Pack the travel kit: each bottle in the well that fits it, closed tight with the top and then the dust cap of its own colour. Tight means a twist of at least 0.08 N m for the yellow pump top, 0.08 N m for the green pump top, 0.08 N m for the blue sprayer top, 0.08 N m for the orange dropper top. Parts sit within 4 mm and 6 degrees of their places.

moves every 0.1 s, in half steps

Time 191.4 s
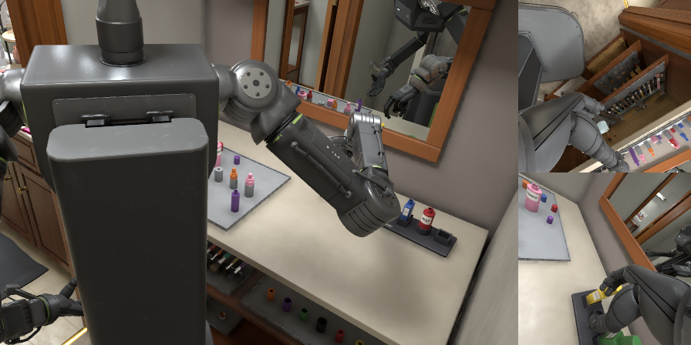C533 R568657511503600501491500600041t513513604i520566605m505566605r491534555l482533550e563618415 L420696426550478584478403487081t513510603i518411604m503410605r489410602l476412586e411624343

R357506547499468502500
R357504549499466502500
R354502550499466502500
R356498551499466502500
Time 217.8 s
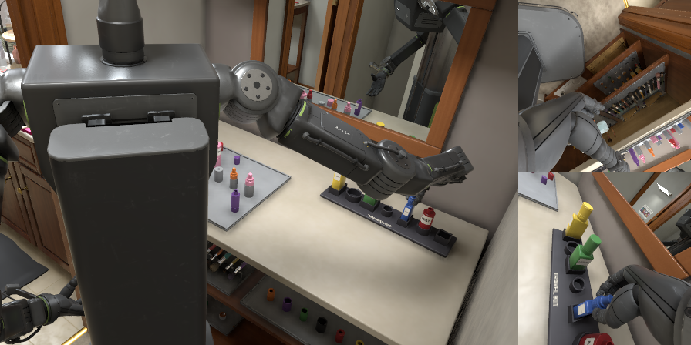C533 R623671495500600498485502599015t512523604i520551605m506552605r492534555l482533549e572608428 L420696426550478584478403487081t513510603i518411604m503410605r489410602l476412586e411624343

R494498498503624499500t503515496i499492498l501500498
R493498502505624497500r500500498l501500498
R494498505505624497500i498491497m500493497r500500498
R496498505505628497500r500500498l500500498
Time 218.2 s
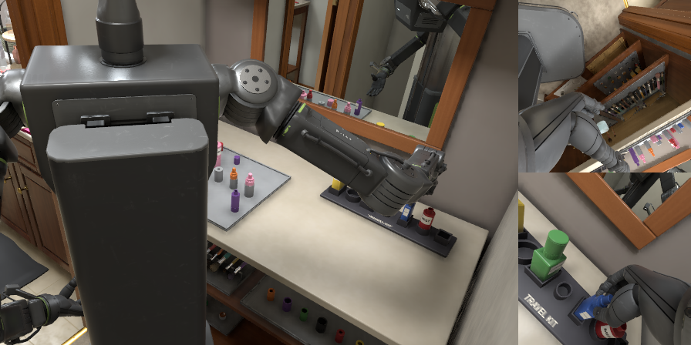C533 R622671495499600497558503581014t512525604i521551606m505552605r492533551l483533546e571606416 L420696426550478584478403487081t513510603i518411604m503410605r489410602l476412586e411624343

R501498504503634497500
R501498503501638496500r500500498l500500498
R501498503499630496500
R499498504499592496500
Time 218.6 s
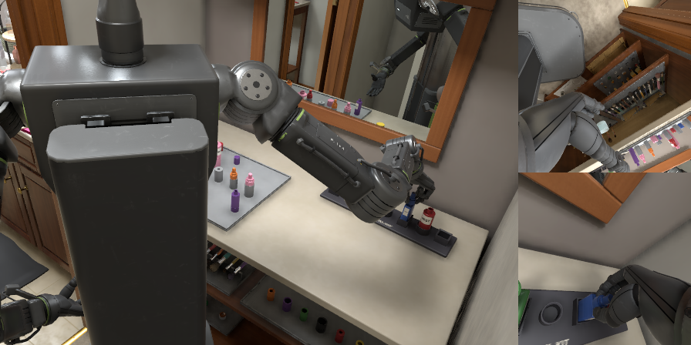C533 R622671495498600500598502521014t512525604i521551605m505552605r492533549l483533544e567616423 L420696426550478584478403487081t513510603i518411604m503410605r489410602l476412586e411624343

Rr499501499l500501499
R497498501499520497500
hold
hold
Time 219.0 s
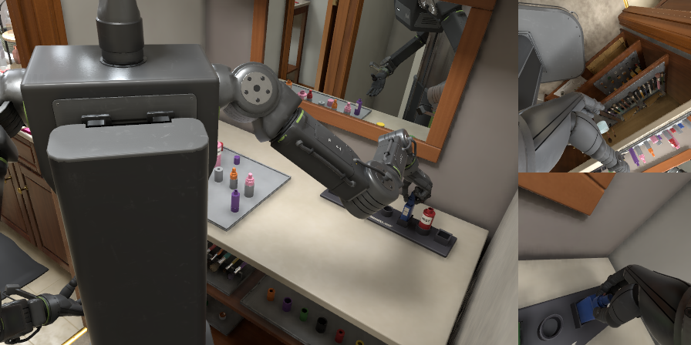C533 R622671495499600500600501499014t512525604i521551605m505552605r491534548l482534543e566618427 L420696426550478584478403487081t513510603i518411604m503410605r489410602l476412586e411624343

R498498499500498500500m500494498r500501499l500501500
R498498499500492500500t501507498i499496499m500497499
R498498499500478500500t500499500i500501500m500500499r500499500l500499500
R500498500500446500500m500501500r500499501l500499500
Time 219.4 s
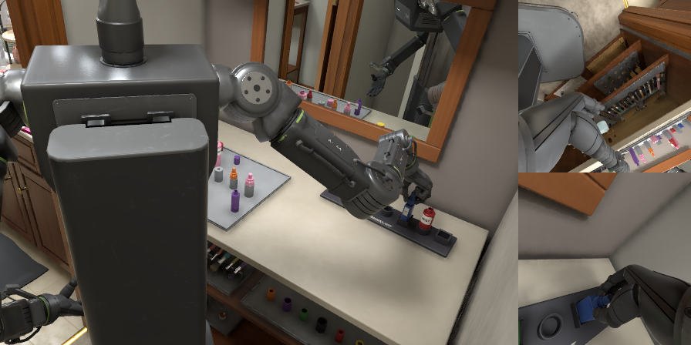C533 R622671495500600500600500500015t512524604i521551606m505552605r492535548l482534543e566618426 L420696426550478584478403487081t513510603i518411604m503410605r489410602l476412586e411624343

R497500501500410500500t500499500i500502500m500502500
R498500499500384500500t500498500i500502500m500502500e519452439
R498498499500372500500t500497500i500503500m500503500e521448448
R498496499502370501500t500495500i500507500m500506500r500500503l500500501e522452471
